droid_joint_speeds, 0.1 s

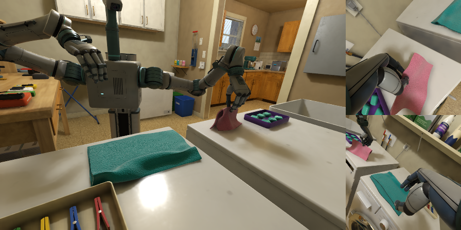R joints 126 52 91 127 88 59 -161, 389 41 203, 8 28 -96, 61 75 27, 36, tips 15 22 122, 21 73 123, 4 73 123, -13 74 120, -28 75 108. L joints 123 118 92 110 -51 -125 49, 312 548 91, -19 -10 -98, -95 -25 21, 0, tips 20 -45 117, 20 -65 122, 4 -52 125, -13 -49 120, -27 -51 106. Torso joints 665. Camera 936 249 284, -93 8 -35, 6 100 5

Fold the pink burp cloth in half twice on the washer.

[0.00, 0.00, 0.00, 0.00, 0.00, 0.00, 0.00, 0.61, 0.000, 0.000, 0.000, 0.000, 0.000, 0.000, 0.000, 0.000, 0.000, 0.000, 0.000, 0.000, 0.000, 0.000, 0.000, 0.00, 0.00, 0.00, 0.00, 0.00, 0.00, 0.00, 1.00, 0.000, 0.000, 0.000, 0.000, 0.000, 0.000, 0.000, 0.000, 0.000, 0.000, 0.000, 0.000, 0.000, 0.000, 0.000, 0.000]
